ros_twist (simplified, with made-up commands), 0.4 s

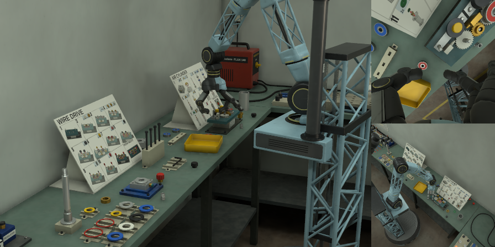R 542 -60 111, -2 -2 -100, -65 -76 3, 46, tips 0 -36 158, 30 124 157, 0 33 160, -30 124 157. Base. Camera -812 2098 809, 55 -78 -28, -82 -57 -1

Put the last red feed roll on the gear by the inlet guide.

twist: {linear: {x: -0.011, y: 0.110, z: -0.116}, angular: {x: -0.03, y: 0.02, z: -0.76}}
gripper: {position: 0.046}
thumb: {thumb_x: 0.000, thumb_y: 0.000, thumb_z: 0.000}
index: {index_x: 0.000, index_y: 0.000, index_z: 0.000}
middle: {middle_x: 0.000, middle_y: 0.000, middle_z: 0.000}
ring: {ring_x: 0.000, ring_y: 0.000, ring_z: 0.000}
cmd_vel: {linear: {x: 0.000, y: 0.000}, angular: {z: 0.000}}
